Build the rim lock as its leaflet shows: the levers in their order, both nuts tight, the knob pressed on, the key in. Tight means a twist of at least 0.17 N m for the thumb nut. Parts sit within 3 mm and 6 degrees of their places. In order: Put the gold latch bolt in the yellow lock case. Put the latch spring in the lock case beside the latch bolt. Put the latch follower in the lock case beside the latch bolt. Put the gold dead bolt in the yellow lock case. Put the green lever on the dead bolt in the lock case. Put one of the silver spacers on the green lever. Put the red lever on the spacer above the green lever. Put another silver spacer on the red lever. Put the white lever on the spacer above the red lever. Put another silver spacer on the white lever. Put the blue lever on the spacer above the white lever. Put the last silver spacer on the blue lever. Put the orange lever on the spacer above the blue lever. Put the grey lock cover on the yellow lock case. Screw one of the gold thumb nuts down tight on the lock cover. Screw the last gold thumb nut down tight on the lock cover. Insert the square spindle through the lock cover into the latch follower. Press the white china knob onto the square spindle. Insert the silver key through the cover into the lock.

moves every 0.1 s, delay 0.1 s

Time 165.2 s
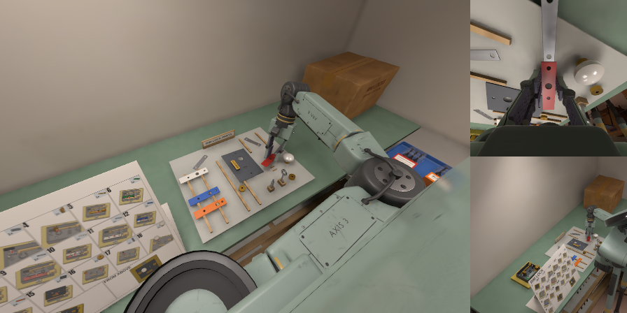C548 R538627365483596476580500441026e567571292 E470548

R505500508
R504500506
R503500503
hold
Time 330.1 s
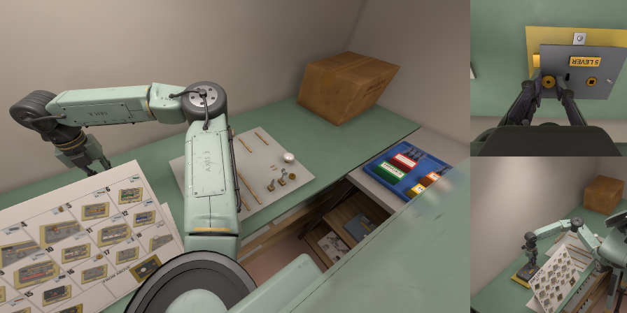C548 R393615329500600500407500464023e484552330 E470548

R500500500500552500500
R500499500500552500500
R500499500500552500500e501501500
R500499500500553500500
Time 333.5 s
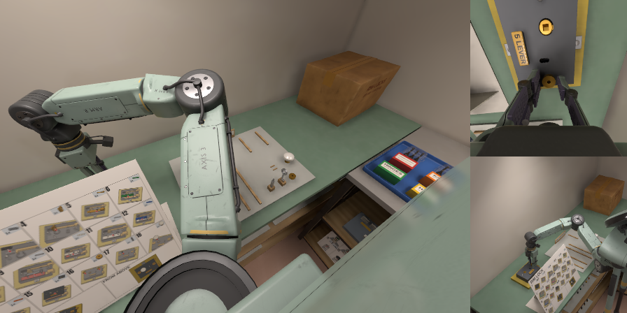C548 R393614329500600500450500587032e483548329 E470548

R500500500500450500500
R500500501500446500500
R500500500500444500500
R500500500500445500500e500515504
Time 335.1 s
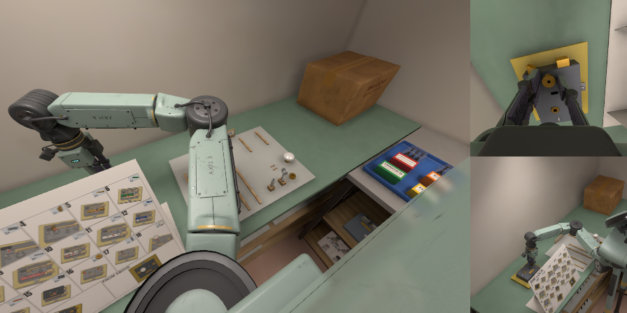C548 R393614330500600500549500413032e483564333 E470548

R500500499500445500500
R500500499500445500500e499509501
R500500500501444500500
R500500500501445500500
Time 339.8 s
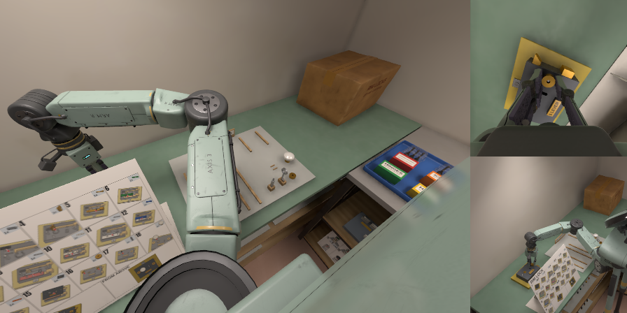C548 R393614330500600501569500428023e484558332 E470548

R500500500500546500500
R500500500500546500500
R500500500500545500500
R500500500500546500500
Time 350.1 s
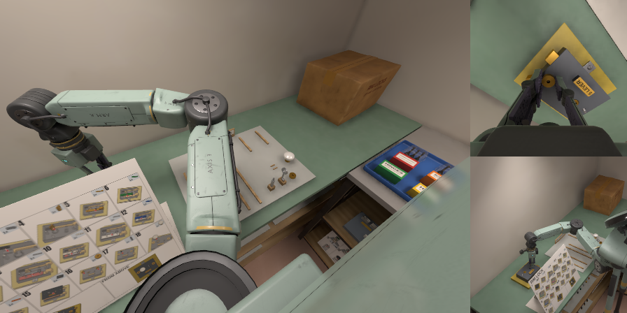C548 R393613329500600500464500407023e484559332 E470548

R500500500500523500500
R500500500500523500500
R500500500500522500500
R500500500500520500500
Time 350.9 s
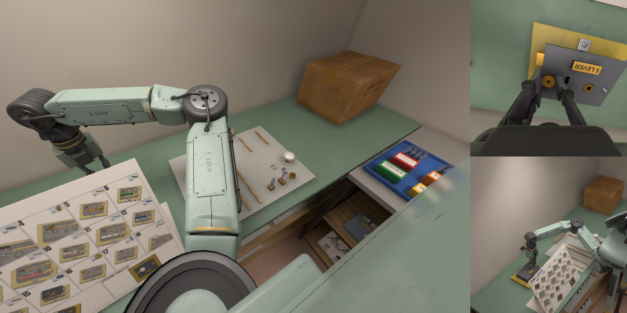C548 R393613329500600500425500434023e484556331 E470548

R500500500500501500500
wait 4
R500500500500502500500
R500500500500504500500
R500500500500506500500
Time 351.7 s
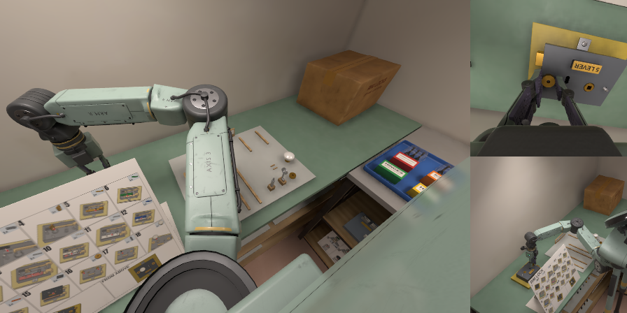C548 R393613329500600501424500435023e484556331 E470548

R500500500500509500500
R501500500500511500500e500502501
R501500500500512500500
R501500500499511500500
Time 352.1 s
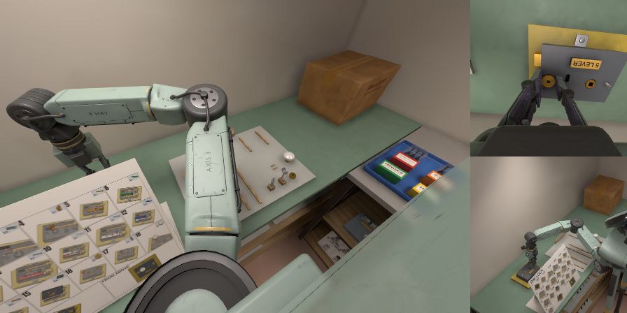C548 R393614329500600501417500445023e484556331 E470548

R501500500499512500500
R501500500500511500500
R501500500500511500500
R501500499500508499500
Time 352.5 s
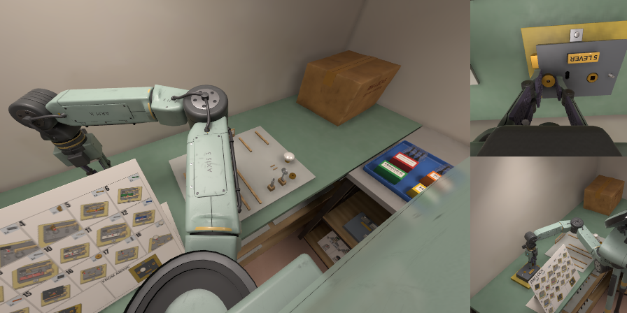C548 R393614330499600500409500458023e484556331 E470548

R501500499500506499500
hold
hold
hold
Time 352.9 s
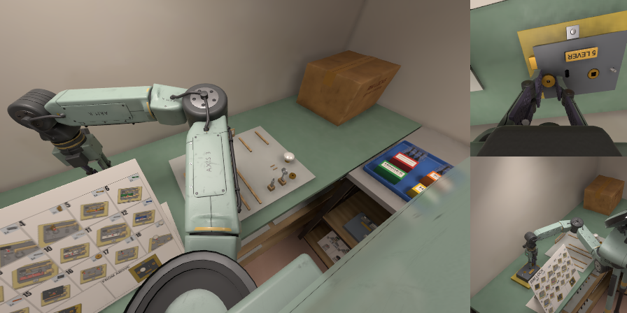C548 R393614329500600500407500464023e484555331 E470548

hold
hold
R501500500500500500490
hold
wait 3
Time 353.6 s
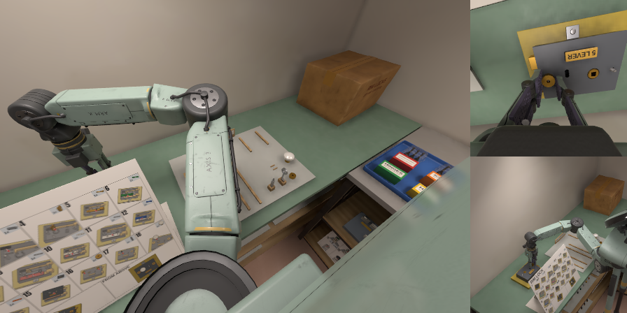C548 R393614330500600501407500464023e484555331 E470548

hold
R501500500499502500500
R501500500499504500500
R501500500500507500500
R501500500500510500500
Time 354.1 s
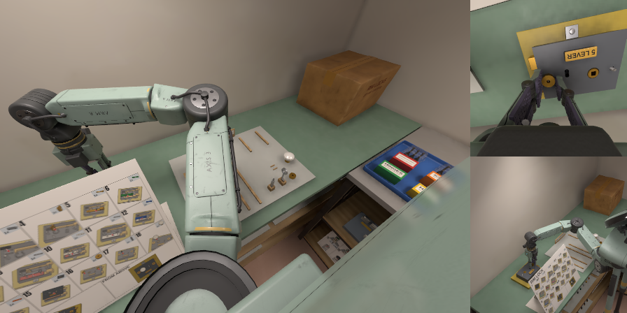C548 R393614329499600500406499467023e484555331 E470548

R500500500500513499500
R500500500500514499500
R501500500500514500500
R501499500500514500500
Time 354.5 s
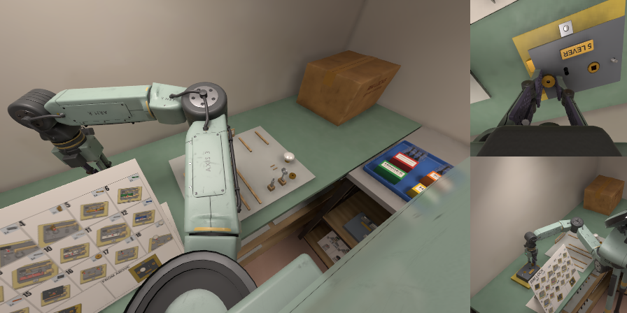C548 R393614329500600500401500483023e484554331 E470548

R501499500500514500500
R500499500500514500500
R500499500500514500500
R500499500500514500500
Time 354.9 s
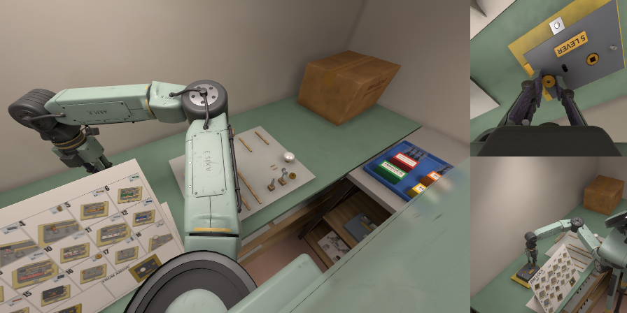C548 R393614329500600500400500502023e484553330 E470548

R501500500500514500500
R501500500500514500500
R500500500500514500500
R500500500500513500500
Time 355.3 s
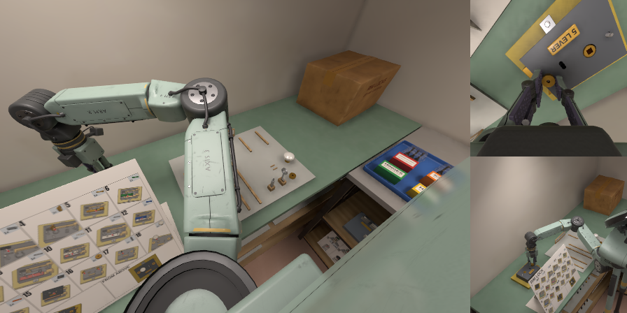C548 R393614330499600500402499520023e484551330 E470548

R500500499500510500500
R500500499500507500500
hold
hold
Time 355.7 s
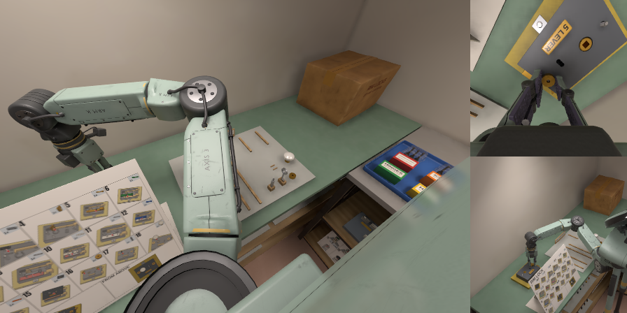C548 R393614330499600501405499532023e484551330 E470548

R501500499499501500500
hold
hold
hold
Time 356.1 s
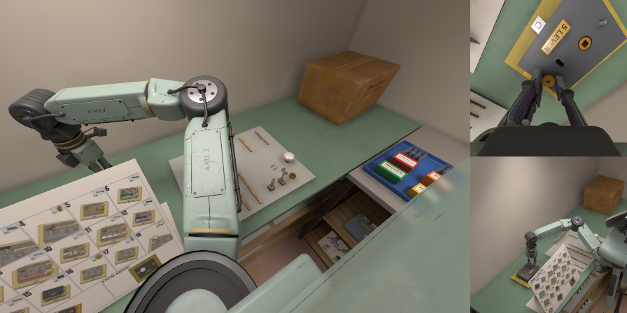C548 R393614330499600500405499533023e484551330 E470548

hold
R500500499500502500500
R501500499500503500500
R501500499500506500500
R501500500500509499500
R501499500499511499500
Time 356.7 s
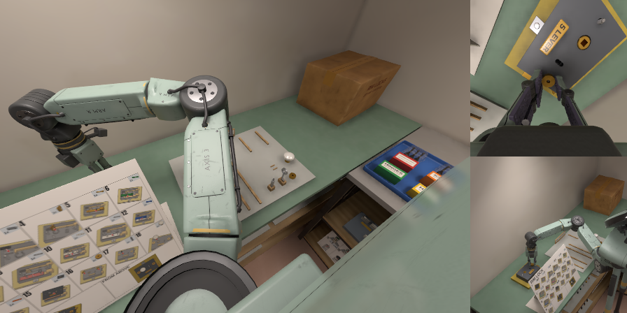C548 R393614329499600500407499538023e484550329 E470548

R501499500499512500500
R501499500500512500500
R501499500500511500500
R501499500500509500500
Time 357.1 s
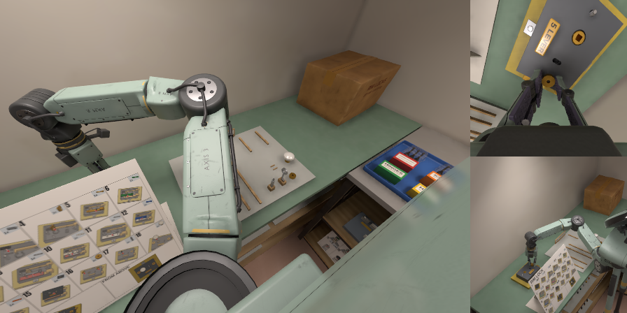C548 R393614329499600500414499551023e484549329 E470548

R501499500500506500500
hold
hold
R501499500500501499515
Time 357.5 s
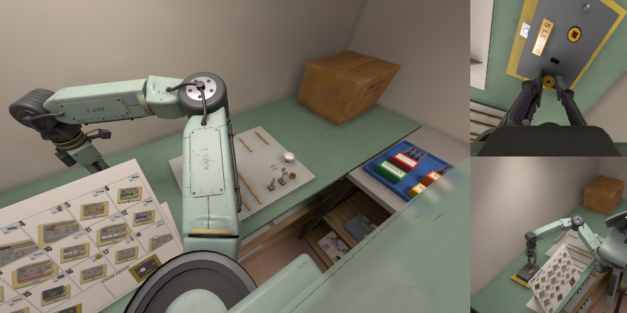C548 R393614329499600500418499557023e484549329 E470548

R501499500500501499511
hold
R500500500
hold
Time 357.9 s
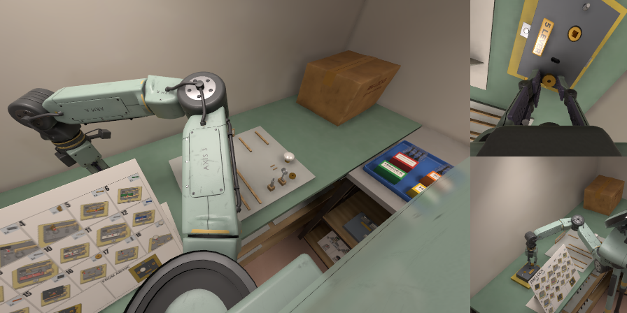C548 R393614329500600500418500557034e484548329 E470548

hold
hold
R500497500
R501494500
R504489502500498500500
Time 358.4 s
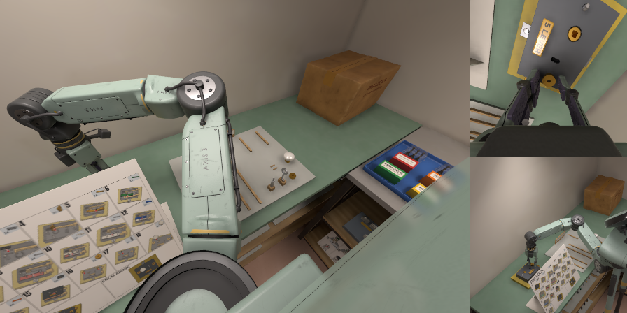C548 R393613329500600500418500557034e484548329 E470548

R510486505500495500500
R518484508500490500500
R526485511500485500500
R531489513500482500500
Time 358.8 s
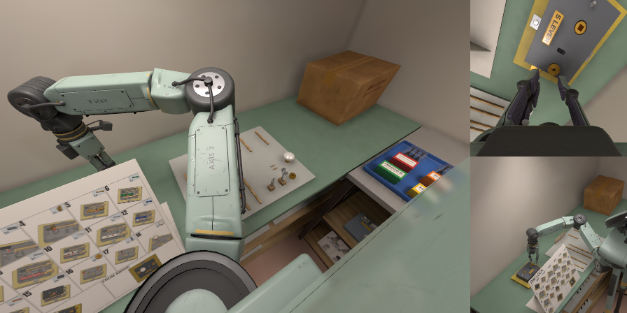C548 R400606332500600500411500546034e491546328 E470548

R532494513500481500500e531506501
R532497513500481500500
R532499513500481500500
R533500513500481499500
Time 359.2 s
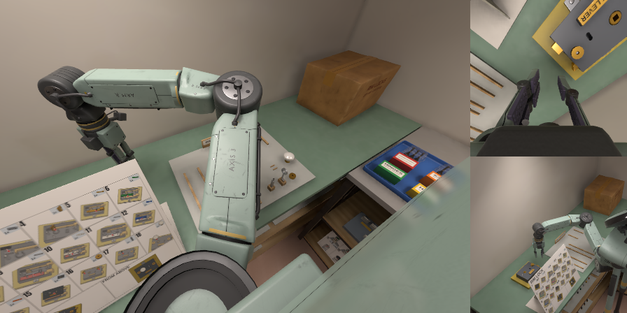C548 R414605338499600500402499520034e504549328 E470548

R532500512500481499500
R532500512500481499500
R532501512500481500500
R533500513500481500500
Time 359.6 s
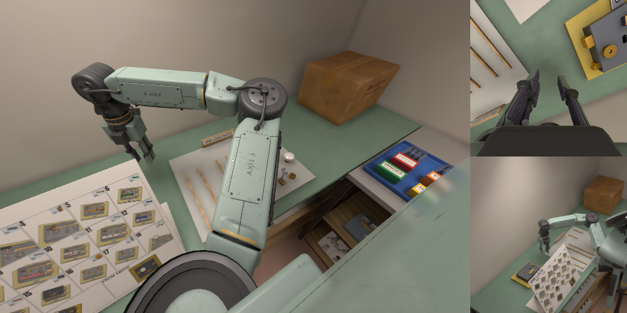C548 R427605343499600500400499492034e516551326 E470548

R532500513500481500500
R532500512500481499500
R532500512500481499500
R532500512500481499500
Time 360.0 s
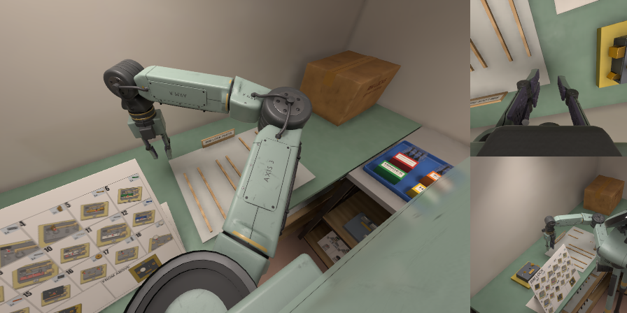C548 R441605348500600500406500466034e527555323 E470548

R532500512500481500500
R533500512500480500500
R532500512500481500500
R532500512500481499500
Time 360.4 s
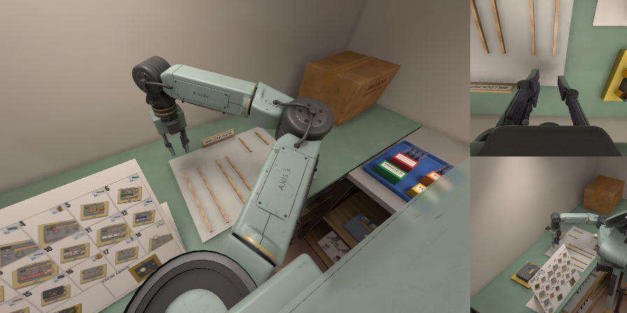C548 R454605353499600500419499441034e537558319 E470548

R532500511500481499500e519502488
R534499509500481499500e521494484
R536499507500481500500
R535500505500481500500
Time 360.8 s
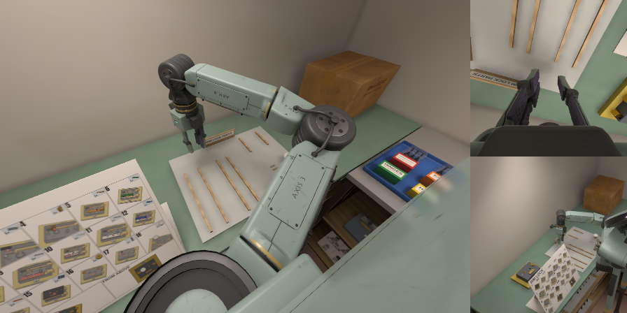C548 R468605357500600500438500422034e546558313 E470548

R535501504500480500500
R534501503500480499500e519502482
R535501503500481499500e518491479
R536501503500481499500
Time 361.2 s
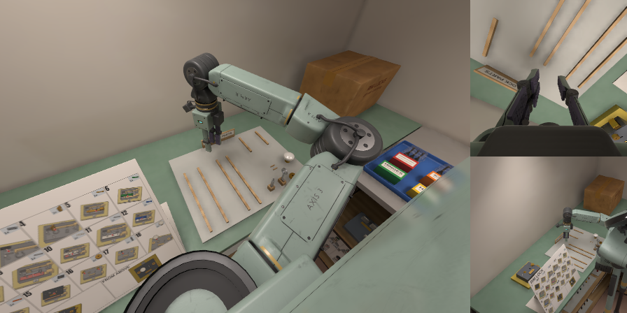C548 R483605359500600500463500407034e554558305 E470548

R535500504500481500500
R535501504500481500500
R535500504500481500500e515504483
R536500503500481500500e513493480
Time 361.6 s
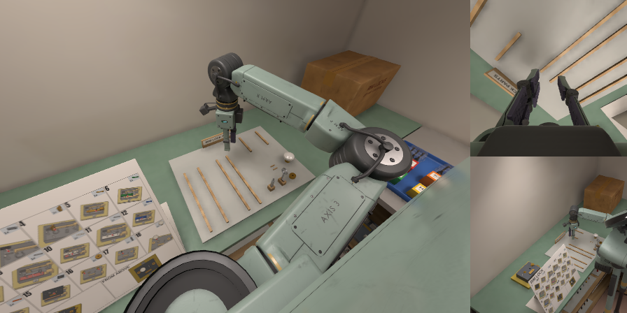C548 R497605360499600500489500401034e561561298 E470548

R536500504500481499500e512490480
R535500504500481499500
R536500504500481500500
R536501503500481500500
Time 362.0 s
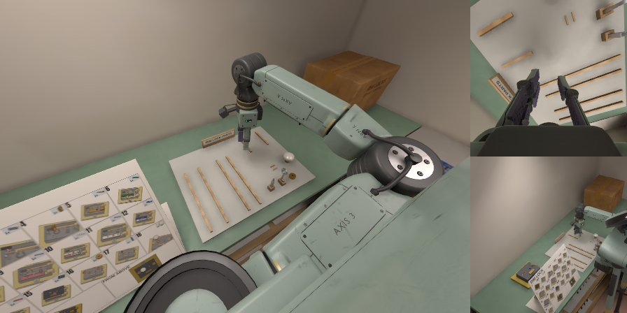C548 R512605362500600500517500401034e566560290 E470548

R535501503500481500500
R535501504500480499500e507501487
R534501503500481499500e506491484
R534503498500483499500
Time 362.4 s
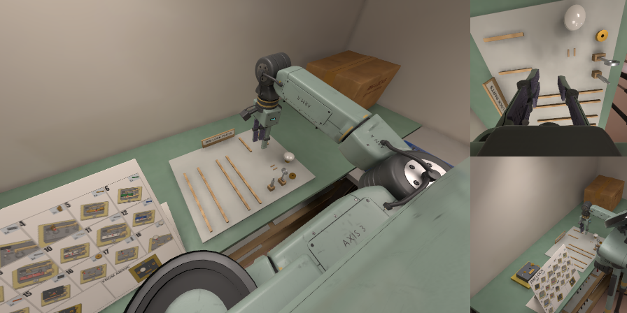C548 R527605363500600500543500410034e569560285 E470548

R534505491501484500500
R532510481500486500500
R530513472500488500500
R529515468500490499500
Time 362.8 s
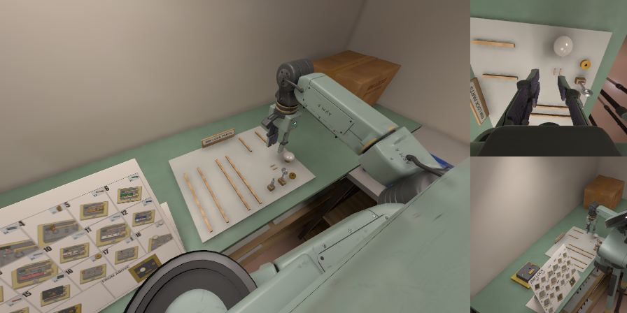C548 R540609356500600500561501421034e575563274 E470548

R528516467500491500500
R524517470500493500500
R519518475500494500500
R513519483
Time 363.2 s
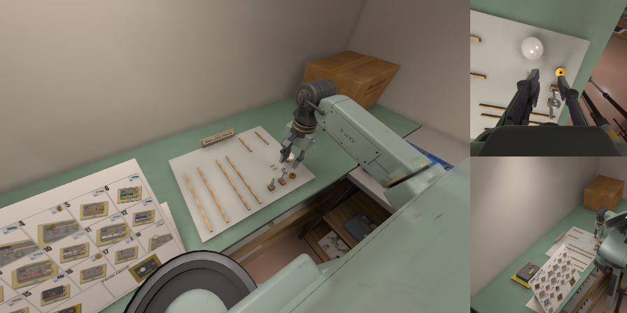C548 R550616344500600501569501428034e579568259 E470548

R507518490
R503515494499500500500
R502509497
hold
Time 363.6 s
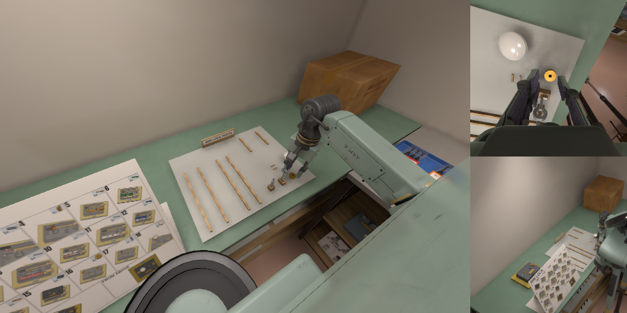C548 R552622341500600500570501429034e580571255 E470548

R501501500
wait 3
R500501500
R500503500500500500503
R501505500
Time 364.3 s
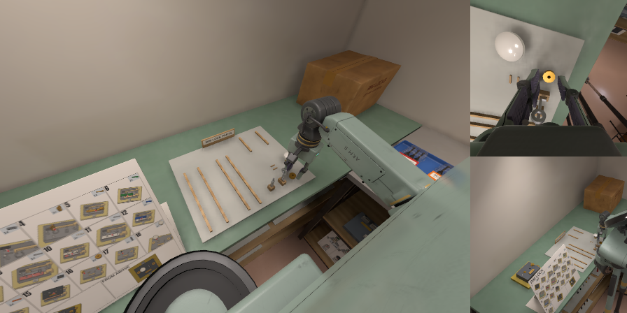C548 R552623341500600500570501428034e580572255 E470548

R501506500500500499496
R501507500
R501507500
R501505500
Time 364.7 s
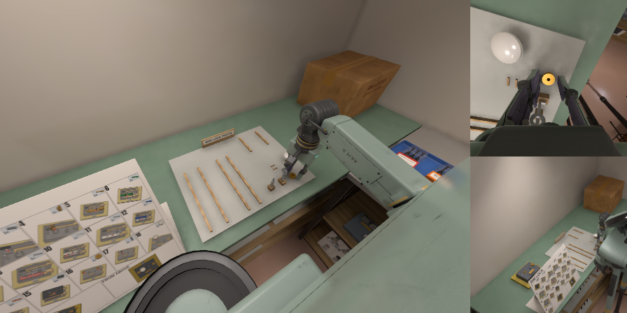C548 R553625341500600500570500428031e580573255 E470548

R501503500
R500501500
hold
hold
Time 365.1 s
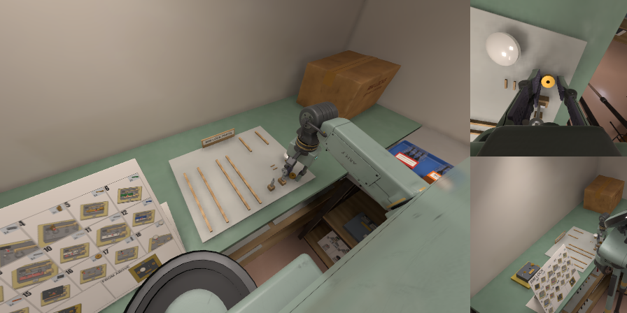C548 R553626341500600500570500428030e580573255 E470548

hold
R500500500500500500484
hold
hold
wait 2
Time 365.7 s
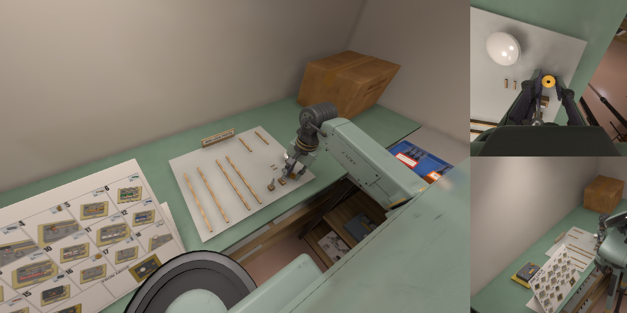C548 R553626341500600500570500428024e580573255 E470548

hold
hold
hold
hold
